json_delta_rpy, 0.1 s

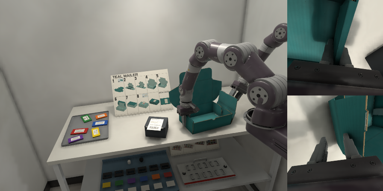R 492 -31 108, -3 54 -84, -2 84 54, 40. L 481 284 26, -1 0 -100, -4 100 0, 13. Base. Camera -391 717 659, 89 -19 -41, -25 -96 -9

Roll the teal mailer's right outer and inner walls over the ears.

{"right": {"position": {"x": -0.3, "y": 8.6, "z": -2.8}, "rotation": {"roll": 0.6, "pitch": -0.2, "yaw": 0.0}, "grip": 0.65}, "left": {"grip": 0.12}}
